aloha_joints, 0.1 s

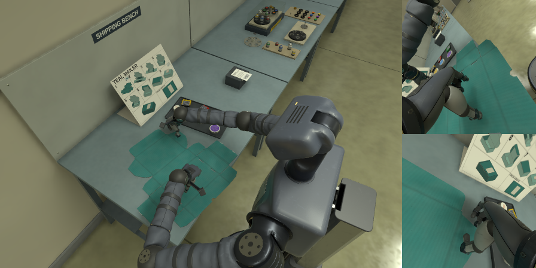R joints 49 25 -44 56 27 -66 47, 684 -296 18, -13 7 -99, 89 -43 -15, 28, tips 16 17 107, 16 77 107, 6 43 74, -10 40 66, -21 39 60. L joints 59 24 -86 100 67 -49 -24, 432 -59 64, 14 -1 -99, 9 100 0, 60, tips 15 6 124, 15 -95 127, 6 -43 75, -10 -40 66, -22 -39 59. Torso joints 795. Base. Camera 107 454 1152, 30 -56 -77, -88 -47 -1
[1.030, 0.420, -1.497, 1.752, 1.173, -0.863, -0.423, 0.62, 0.015, 0.006, 0.124, 0.015, -0.095, 0.127, 0.006, -0.043, 0.075, -0.010, -0.040, 0.066, -0.022, -0.039, 0.059, 0.855, 0.440, -0.775, 0.973, 0.465, -1.160, 0.820, 0.29, 0.016, 0.017, 0.107, 0.016, 0.077, 0.107, 0.006, 0.043, 0.074, -0.010, 0.040, 0.066, -0.021, 0.039, 0.060, 0.795, 0.000, 0.000, 0.000]

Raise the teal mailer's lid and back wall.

[0.981, 0.397, -1.521, 1.718, 1.137, -0.825, -0.443, 0.62, 0.015, 0.006, 0.124, 0.015, -0.099, 0.125, 0.006, -0.044, 0.075, -0.010, -0.040, 0.065, -0.021, -0.039, 0.059, 0.854, 0.442, -0.777, 0.974, 0.458, -1.150, 0.826, 0.29, 0.016, 0.017, 0.107, 0.016, 0.077, 0.108, 0.006, 0.043, 0.074, -0.010, 0.040, 0.067, -0.021, 0.039, 0.059, 0.795, 0.000, 0.000, 0.000]
